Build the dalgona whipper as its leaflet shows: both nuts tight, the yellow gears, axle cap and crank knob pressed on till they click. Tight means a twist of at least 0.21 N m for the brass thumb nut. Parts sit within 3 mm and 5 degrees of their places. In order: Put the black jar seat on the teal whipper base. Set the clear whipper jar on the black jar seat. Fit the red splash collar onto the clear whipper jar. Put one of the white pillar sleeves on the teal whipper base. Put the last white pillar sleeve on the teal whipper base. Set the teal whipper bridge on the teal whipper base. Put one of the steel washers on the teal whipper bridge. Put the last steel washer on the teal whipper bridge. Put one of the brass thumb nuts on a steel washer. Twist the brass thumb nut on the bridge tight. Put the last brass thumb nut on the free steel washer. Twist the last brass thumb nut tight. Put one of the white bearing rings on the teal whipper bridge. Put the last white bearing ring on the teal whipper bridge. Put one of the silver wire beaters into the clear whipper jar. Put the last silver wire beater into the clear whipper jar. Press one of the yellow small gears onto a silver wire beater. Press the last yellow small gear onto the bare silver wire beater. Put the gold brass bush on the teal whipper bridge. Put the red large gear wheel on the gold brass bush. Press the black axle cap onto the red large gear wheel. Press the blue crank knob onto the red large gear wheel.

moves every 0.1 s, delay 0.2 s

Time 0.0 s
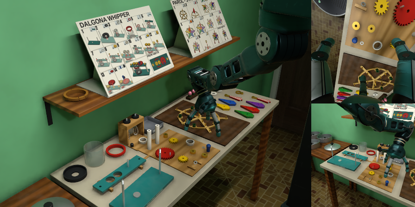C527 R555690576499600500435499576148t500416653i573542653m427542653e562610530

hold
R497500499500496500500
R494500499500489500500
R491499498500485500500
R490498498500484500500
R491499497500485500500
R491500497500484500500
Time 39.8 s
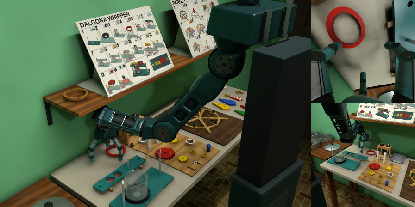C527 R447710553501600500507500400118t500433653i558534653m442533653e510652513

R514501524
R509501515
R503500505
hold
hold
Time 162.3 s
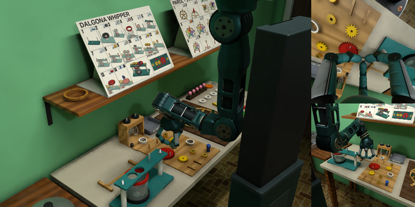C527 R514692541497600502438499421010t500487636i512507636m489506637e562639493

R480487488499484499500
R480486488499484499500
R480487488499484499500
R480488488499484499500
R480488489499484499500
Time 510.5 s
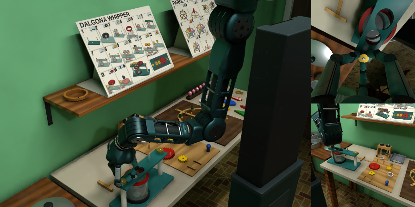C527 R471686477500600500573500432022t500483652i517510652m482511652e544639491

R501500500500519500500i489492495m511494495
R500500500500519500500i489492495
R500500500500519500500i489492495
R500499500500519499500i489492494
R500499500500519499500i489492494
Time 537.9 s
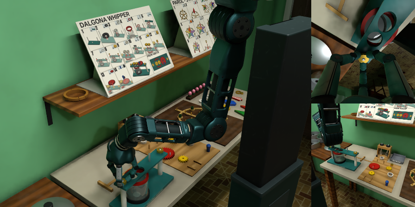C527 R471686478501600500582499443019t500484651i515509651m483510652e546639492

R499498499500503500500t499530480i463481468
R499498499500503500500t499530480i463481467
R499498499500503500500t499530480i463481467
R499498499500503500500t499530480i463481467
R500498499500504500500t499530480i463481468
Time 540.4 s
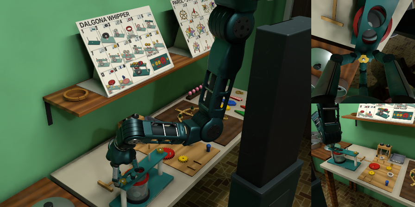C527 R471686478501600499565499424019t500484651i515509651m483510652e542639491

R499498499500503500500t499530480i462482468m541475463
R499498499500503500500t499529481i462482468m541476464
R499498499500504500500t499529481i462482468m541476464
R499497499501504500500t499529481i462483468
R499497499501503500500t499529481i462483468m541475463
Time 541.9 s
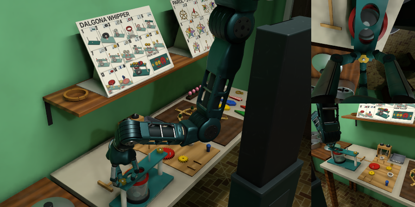C527 R471686478501600500553499415019t500484651i515509651m483510652e540638489

R498498499500503501500t499529481i462483468m541475463
R498498499500504500500t499529481i462483468
R498498499500504500500t499529481i462483468m541475463
R498498499500504500500t499529481i462483468m540476463
R498498499500504500500t499529482i462483469m540476464
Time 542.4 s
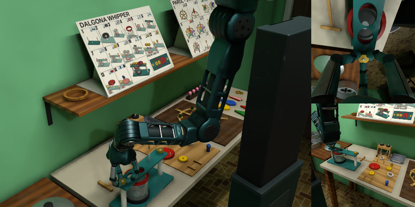C527 R471686478501600500549499413019t500484651i515509651m483510652e539638489

R498498499500504500500t499529481i462483468m541475463
Rt499529481i462483468m541475463
R498498499500503501500t499529482i462484469m540476464
R498498499500504501500t499529482i462484469m540476464
R498498499500504500500t499529482i462484469m541475464
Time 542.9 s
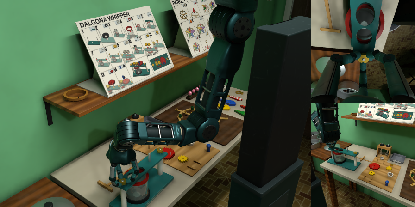C527 R471686478501600499545499411019t500484651i515509651m483510652e539638489

R498498499500504500500t499529481i462484468m541475463
Rt499529481i462484468m541475463
Rt498529482i462484469m540476464
R499498499500502500500t498529482i462484469m540476464
R499498499500503500500t498529482i462484469m541475463
Rt498529482i462484469m541475463
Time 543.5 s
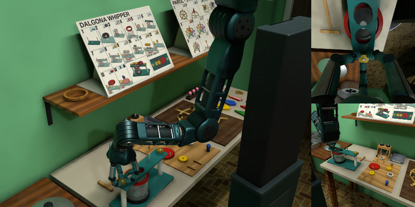C527 R471686478501600499542499409019t500484651i515509651m483510652e538638488

Rt498529482i462484469m540475464
R499498499500502500500t498529482i462484469m540475464
Rt498529482i462484469m541475463
R499498499500502500500t498529482i462484469m541475463
Rt498529482i462484469m540475464
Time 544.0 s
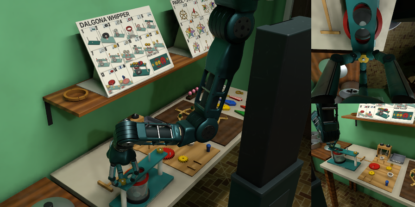C527 R472686478501600499540499408019t500484651i515509651m483510652e538637488

R499498499500502501500t498529482i462484469m540475464
Rt498528482i462484469m540475463
R499498499500503500500t498528482i462484469m541475463
R499498499500504500500t498528482i462484469m541475463
Rt498528482i462485469m540475463
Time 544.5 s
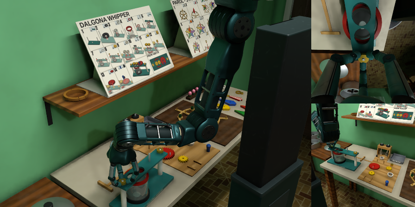C527 R472686478500600499538499408019t500484651i515509651m483510652e538637488

R499498499500502500500t498528482i462485469m540475464
R499498499500502500500t498528482i462485469m541475463
R499498499500502500500t498528482i463485469m541475463
R499498499500502500500t498528482i463485469m540475463
R499498499500502500500t498528482i463485470m540475464
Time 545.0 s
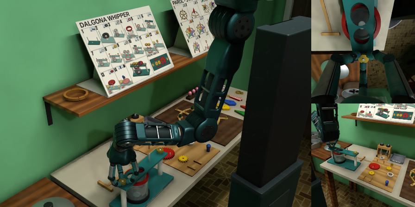C527 R472686478501600500535499406019t500484651i515509651m483510652e537637488

R499498499500503500500t498528482i463485470m540475464
R499498499500503500500t498528482i463485469m540475463
R498498499500503500500t498528482i463485470m540475463
Rt498528482i463485470m540475464
R500500500500500500500t498528482i463485470m540475463
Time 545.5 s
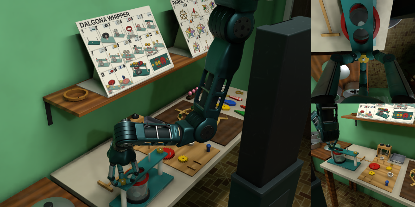C527 R472686478501600500533499406019t500484651i515509651m483510652e537637488

Rt498528482i463485470m540475463
Rt498528482i463485470m540475464
Rt498528482i463485470m540475464
Rt498528482i463485470m540475464
Rt498528482i463486470m540475464
Rt498528482i463486470m540475463
Rt498528483i463486471m540475464
Rt498528483i463486471m540475464
Rt498528483i463486471m540475464
Rt498525484i467484474m537477468
Rt499512494i483494491m519488489
Rt500499500i500500501m500500501
Ri501500500m499500500
Rt500499500i501500500m499501500
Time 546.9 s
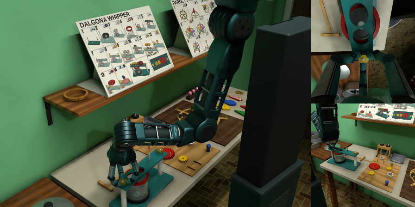C527 R472686478501600500533499406020t500484651i516509651m482510652e537637488

Rt500499499i501501499m499501499
Rt500497499i502501499m498501499
Rt500489500i508505500m493504499
Rt500490501i509505501m494503500
Ri505503501m497502500
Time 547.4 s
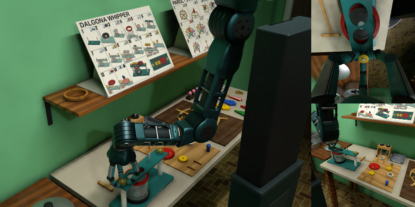C527 R472686478501600500533499406031t500478651i520512651m478513652e537637488

Rt500498501m499500501
R500496499
R500490499
R500485500
R501481502
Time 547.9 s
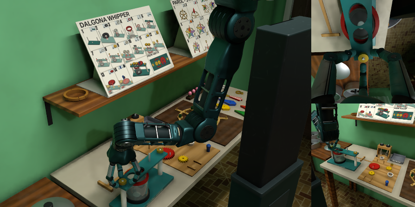C527 R472684477501600500533499405042t500471652i525515652m474515653e536637488

R502481505500498500500
R503483508500495500500
R503489507500495500500
R501495503
hold
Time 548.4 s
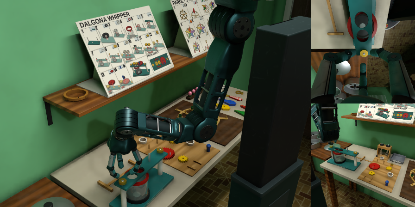C527 R472675480500600499538499407042t500471652i525515652m474515653e537637488

hold
hold
hold
hold
hold
R500501500
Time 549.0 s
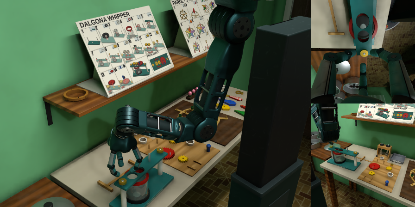C527 R472675480501600500538499407042t500471652i525515652m474515653e537637488

hold
hold
hold
Rt500495502i504502502m496502501
Rt500480505i517510505m483510504
Rt500462503i534519503m467519503
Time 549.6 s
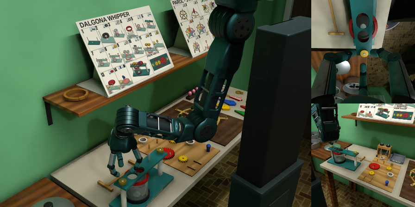C527 R472675480500600500538499408044t500470653i526515653m474515653e537637488

Rt500456499i540523499m460523499
Rt500469496i531518496m469518496
Rt500480495
Rt500491497i507504497
Rm498501499
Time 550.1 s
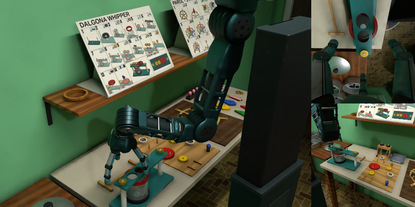C527 R472675480501600500538499408147t500419653i571541654m429541654e537637488

Rt500499500
Rt500501500
R502498506500501500500t500508500i496498500m504498499
R507495521500503500500t500506500i495497500
R511493534500505500500t500508500i492496500m507496500
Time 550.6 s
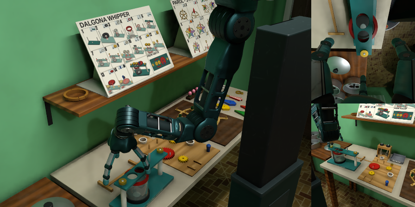C527 R473675481501600500538499407148t500417652i572542652m429541653e537637489

R511493539500505499500t500510500i490494500m509495500
R511493540501505499500t500509500i490494500m510494500
R511494541501506500500t500507500i490494500m510494500
R513496541501507500500t500505500i490494500m510494500
R519499539501509500500t500505500i490494500m510494500
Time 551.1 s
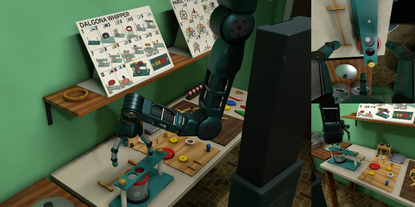C527 R478671501501600499528499404118t500431653i558533653m442534653e543639494

R523502538501511500500t500507500i490494500m510494500
R524504537501512500500t500508500i496498500m504498500
R523505537501512500500t500509500i496498500m504498500
R523504537501512500500t500509500i496498500m504498500
R524503537500512500500t500509500i492495500m508495500
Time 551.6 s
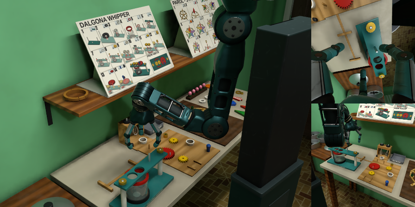C527 R490672522501600499509499400094t500442653i546527653m453527653e552640497

R525504537500512499500t500508500i496498500m504498500
R525506535501511499500t500510500i496497500m504497500
R527512531501509500500t500505500i496498500m504497500
R528518527501507500500t500505500i496497500
R527521526501506499500t500501500i499500500m501500500
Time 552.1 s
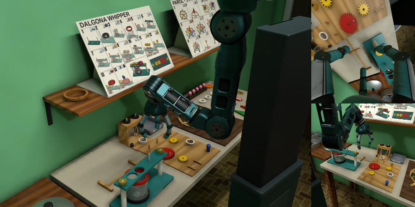C527 R503676541501600498488498401074t500456653i539523653m460523653e556640496

R525522526501506499500t500509498i490494498m510494498
R525522527501506500500t500501500i499499500m501499500
R525520528501506500500t500501500i498499500m502499500
R524519527501506500500t500508499i491495498m509495498
R524518528501506500500t500500501i499500500m501500500
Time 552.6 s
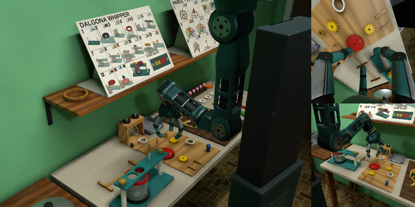C527 R517687556501600498476498403063t500460652i534520652m466520652e559640493

R524518528501505499500t500507499i491495498m509495498
R522518527501505499500t500498500i503502501m497502501
R518516523501505500500t500499500
R515515519501504500500
R514514517501503499500m499501501
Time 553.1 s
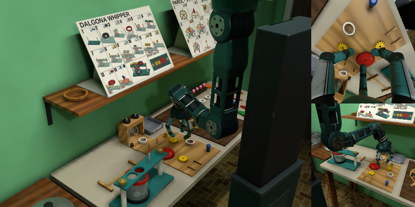C527 R530697570500600498466499406054t500464652i530517652m470518652e555640496

R515514516501503499500
R516514516501504500500
R515515515500504500500
R515515515500503500500
R512512512501503500500
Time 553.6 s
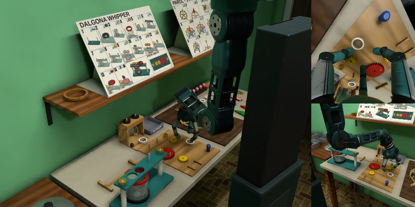C527 R538705579500600499460499408057t500463652i532518652m468518653e553640502

R507506506
R502501502
hold
hold
R500501500
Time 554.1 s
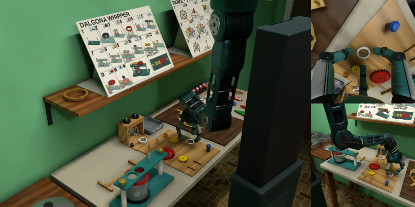C527 R541708583500600499458500409057t500463652i532518652m468518653e553639505

R500503500
R500505500
R499506500
R499506500
R500505500
